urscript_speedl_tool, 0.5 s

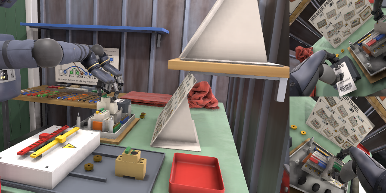R -157 233 1098, 0 100 -1, 98 0 -21, 39, tips 15 20 124, 24 74 125, 7 74 125, -10 43 56, -22 41 51. L -156 231 1332, 0 100 0, -98 0 21, 25, tips 15 -27 124, 24 -67 125, 6 -67 126, -10 -40 66, -22 -39 59. Base. Camera 1192, 1 19 98, 100 -5 0

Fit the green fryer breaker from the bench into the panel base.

speedl(in_tool([0.000, 0.000, 0.087, 0.00, 0.00, 0.00]), a=5) # right
rq_move(192) # right
set_thumb([0.000, 0.000, 0.000]) # right
set_index([0.000, 0.000, 0.000]) # right
set_middle([0.000, 0.000, 0.000]) # right
set_ring([0.000, 0.000, 0.000]) # right
set_little([0.000, 0.000, 0.000]) # right
speedl(in_tool([0.000, 0.000, 0.000, 0.00, 0.00, 0.00]), a=5) # left
rq_move(187) # left
set_thumb([0.000, 0.000, 0.000]) # left
set_index([0.000, 0.000, 0.000]) # left
set_middle([0.000, 0.000, 0.000]) # left
set_ring([0.000, 0.000, 0.000]) # left
set_little([0.000, 0.000, 0.000]) # left
set_base([0.000, 0.000, 0.000])
